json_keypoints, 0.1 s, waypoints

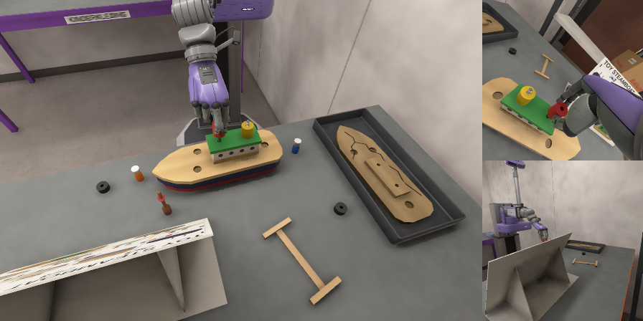R 678 -55 175, 6 -2 -100, 99 14 6, 23, tips 15 28 122, 23 66 123, 6 66 123, -8 28 64, -17 31 56. Base. Camera 1102 -80 574, -61 11 -79, 17 99 1
{"arm": {"points": [670.6, -52.4, 294.9, 656.6, -58.0, 173.9, 699.2, -52.1, 176.4], "thumb": [14.9, 27.9, 121.7], "index": [23.5, 65.9, 122.7], "middle": [6.4, 66.0, 122.9], "ring": [-8.3, 28.5, 63.9], "little": [-17.3, 31.2, 56.2]}, "base": [0.0, 0.0, 0.000]}

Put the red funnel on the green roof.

{"arm": {"points": [673.8, -55.2, 285.5, 664.8, -57.7, 165.0, 693.2, -53.8, 166.2], "thumb": [15.9, 39.2, 118.6], "index": [22.5, 60.8, 121.6], "middle": [6.3, 59.5, 120.6], "ring": [-8.7, 28.6, 62.5], "little": [-16.7, 31.3, 56.9]}, "base": [0.4, -0.3, 0.000]}
